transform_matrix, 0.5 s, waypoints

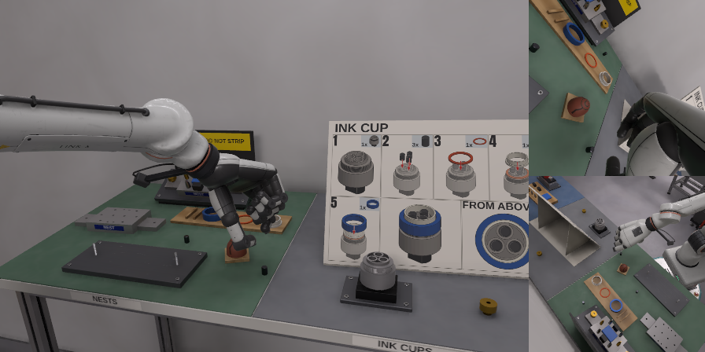R 561 -57 958, 9 -42 -90, 98 21 0, 21, tips 24 36 154, 24 96 156, 9 62 106, -14 57 94, -30 55 85. Camera -6 -560 1350, 72 62 -33, 64 -77 -6
matrix: -0.189 0.978 0.094 0.561 0.885 0.211 -0.416 -0.057 -0.426 0.004 -0.905 0.958; gripper: 0.021; thumb: 0.024 0.036 0.154; index: 0.024 0.096 0.156; middle: 0.009 0.062 0.106; ring: -0.014 0.057 0.094; little: -0.030 0.055 0.085

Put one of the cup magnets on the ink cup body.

matrix: -0.189 0.978 0.094 0.563 0.885 0.211 -0.416 -0.059 -0.426 0.005 -0.905 0.937; gripper: 0.019; thumb: 0.024 0.038 0.154; middle: 0.009 0.062 0.105
